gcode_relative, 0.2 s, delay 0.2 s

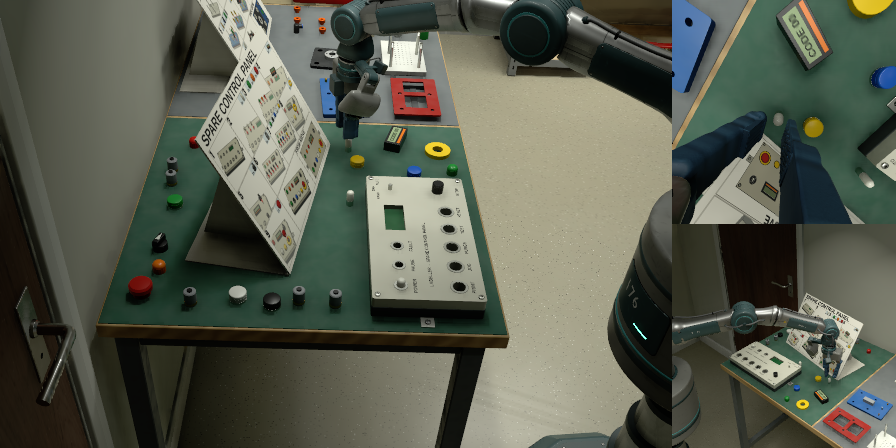R 593 -523 57, 0 0 -100, -25 97 0, 23. Base. Camera 784 797 911, -10 -76 -64, -99 10 4

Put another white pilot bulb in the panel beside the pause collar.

G91 G1 X-1.5 Y-0.2 Z-4.3
